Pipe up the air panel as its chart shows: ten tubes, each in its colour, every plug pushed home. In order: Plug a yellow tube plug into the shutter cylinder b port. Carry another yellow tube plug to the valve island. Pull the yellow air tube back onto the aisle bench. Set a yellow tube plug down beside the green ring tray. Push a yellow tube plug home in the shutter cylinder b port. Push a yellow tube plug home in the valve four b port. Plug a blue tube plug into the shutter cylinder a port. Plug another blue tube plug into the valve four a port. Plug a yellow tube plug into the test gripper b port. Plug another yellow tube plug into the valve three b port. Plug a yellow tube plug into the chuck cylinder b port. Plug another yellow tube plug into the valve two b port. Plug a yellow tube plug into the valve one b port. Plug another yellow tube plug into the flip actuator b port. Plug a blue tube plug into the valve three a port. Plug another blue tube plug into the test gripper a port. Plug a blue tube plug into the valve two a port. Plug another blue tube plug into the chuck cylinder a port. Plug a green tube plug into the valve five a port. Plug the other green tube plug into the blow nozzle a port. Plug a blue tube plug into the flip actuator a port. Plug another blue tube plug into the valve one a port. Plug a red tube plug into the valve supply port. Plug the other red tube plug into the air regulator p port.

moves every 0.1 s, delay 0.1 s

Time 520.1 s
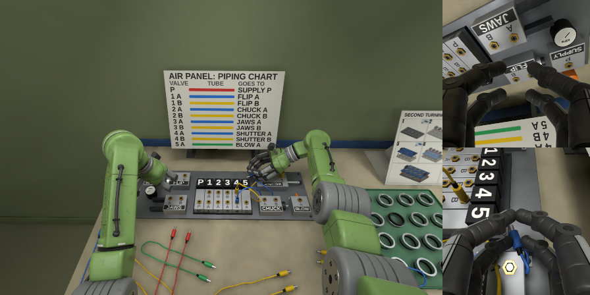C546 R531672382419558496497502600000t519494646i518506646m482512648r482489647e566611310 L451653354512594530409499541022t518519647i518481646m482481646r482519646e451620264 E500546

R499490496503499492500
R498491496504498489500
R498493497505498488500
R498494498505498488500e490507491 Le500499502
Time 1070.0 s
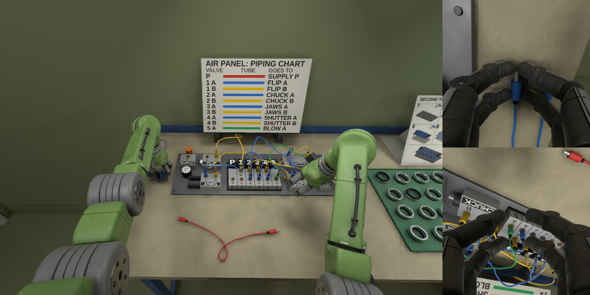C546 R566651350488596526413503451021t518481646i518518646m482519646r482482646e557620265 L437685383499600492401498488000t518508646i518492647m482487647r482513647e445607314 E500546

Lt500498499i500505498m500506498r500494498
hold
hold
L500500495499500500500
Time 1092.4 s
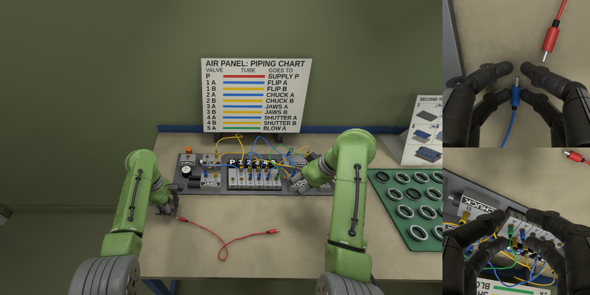C546 R566651350488596526413503451021t518481646i518518646m482519646r482482646e557620265 L458684348518598497493498400007t518512647i518488647m482488647r482512647e450618274 E500546

hold
hold
hold
Lm500504499
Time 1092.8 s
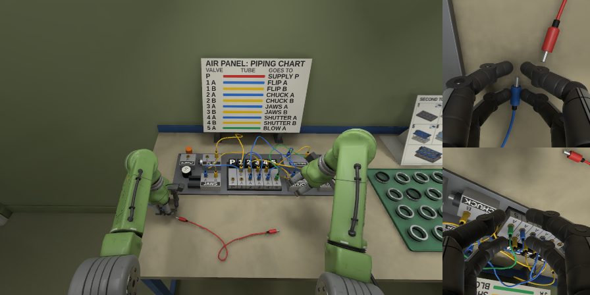C546 R566651350488596526413503451021t518481646i518518646m482519646r482482646e557620265 L458684348518598497493498400007t518512647i518488647m482488647r482512647e450618274 E500546

hold
hold
Lr500497499
Lm500505499
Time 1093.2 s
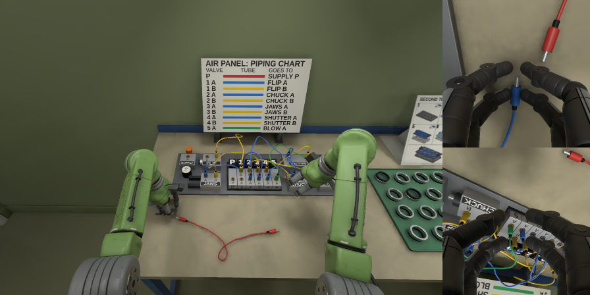C546 R566651350488596526413503451021t518481646i518518646m482519646r482482646e557620265 L458684348518598497493498400007t518512647i518488647m482488647r482512647e450618274 E500546

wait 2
L500502498m500504499
L500503498m500504498
hold
L500504498
Lt500497500i500503500m500502500r500499500
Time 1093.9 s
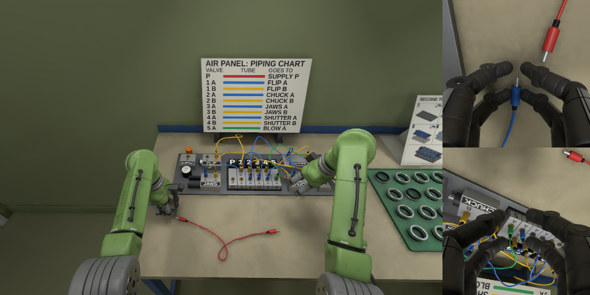C546 R566651350488596526413503451021t518481646i518518646m482519646r482482646e557620265 L458684348518598497493498400007t518512647i518488647m482488646r482512646e450618274 E500546

Lt500495500i500506500m500501500r500500501
Lt500495500m500500501
Li500503499m500501500r500500501
Lt500497498i500505497m500505498r500495498
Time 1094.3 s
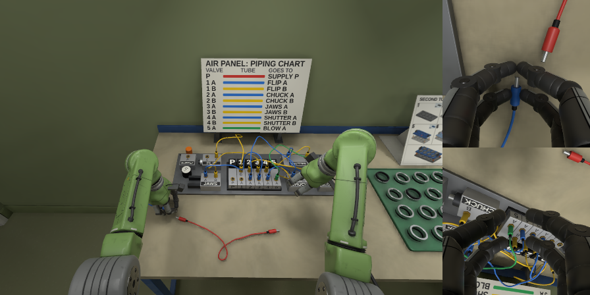C546 R566651350488596526413503451021t518481646i518518646m482519646r482482646e557620266 L458684348518598497493498400000t518507647i518493647m482488646r482512646e450618274 E500546

Lt500497498i500506497m500507498r500494498
Lt500497498
Lr500494498
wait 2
L499502498499500497500
L499501498499499494500
L498500498499499491500
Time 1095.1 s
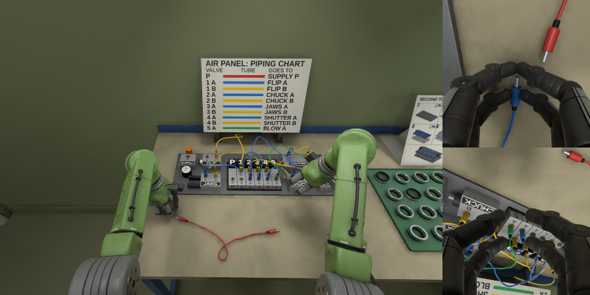C546 R566651350488596526413503451021t518481646i518518646m482519646r482482646e557620266 L458684348519598497493498400000t518507646i518494646m482488646r482511646e450618274 E500546

L498499498499499489500
L498499498499500487500
L498499498499500487500
L498499499499500487500
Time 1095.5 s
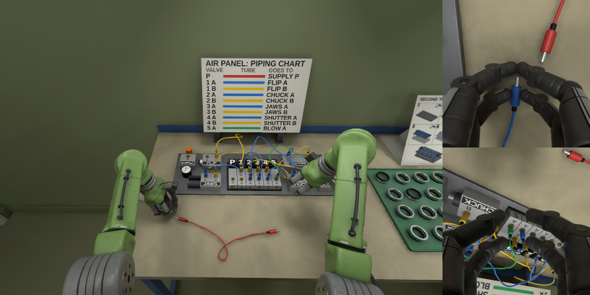C546 R566651350488596526413503451021t518481646i518518646m482519646r482482646e557619265 L457682347533594496494498400000t518507646i518494646m482488646r482512646e447617275 E500546

L498499499499500487500
L497499499499501486500
L497499499500501486500
L497500499500500487500
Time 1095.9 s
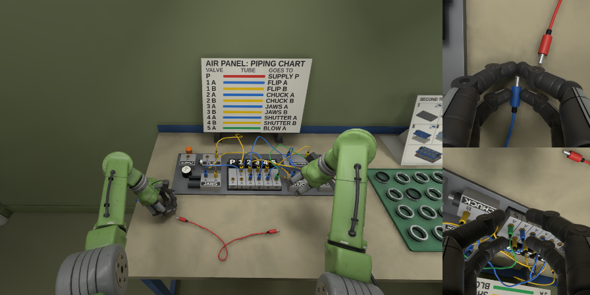C546 R566651350488596526413503451021t518481646i518518646m482519646r482482646e557619265 L457681347550586494494497400000t518507646i518494646m482489646r482512646e443617278 E500546

L497500499499500487500
L497500498499500487500
L498500498499500487500
L498500499499500488500
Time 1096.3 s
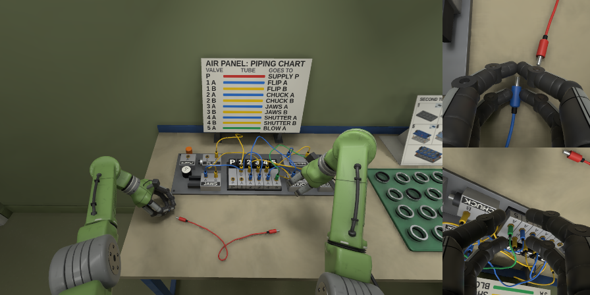C546 R566651350488596526413503451021t518481646i518518646m482519646r482482646e557620265 L455680347565575494493498400000t518507646i518494646m482488646r482512646e438616282 E500546

L498500499499501488500
L497500498500501487500
L497501498500500487500
L497501499499500487500
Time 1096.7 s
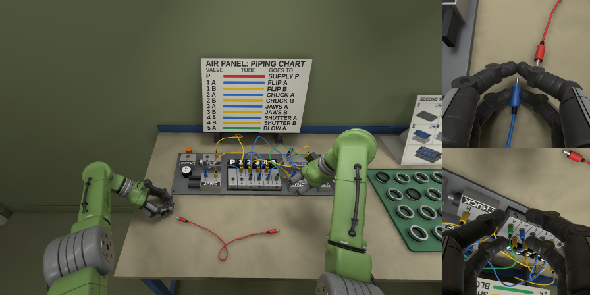C546 R566651350488596526413503451021t518481646i518518646m482519646r482482646e557620265 L454680347578562492492498400000t518507646i518494646m482488647r482512646e433616286 E500546

L498501499499501487500
L498501499499501487500
L498501499499500488500
L498501499499500489500
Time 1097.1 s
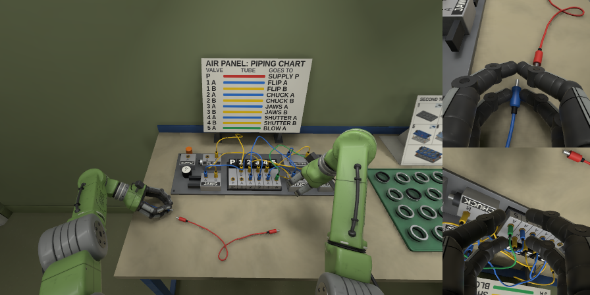C546 R566651350489596526413503451021t518481646i518518646m482519646r482482646e557620265 L453679347588546491491498400000t518507646i518494646m482488647r482512646e428617292 E500546

L498501498499501490500
L499501498499501491500
L499501499500500494500
L500501499500500497500
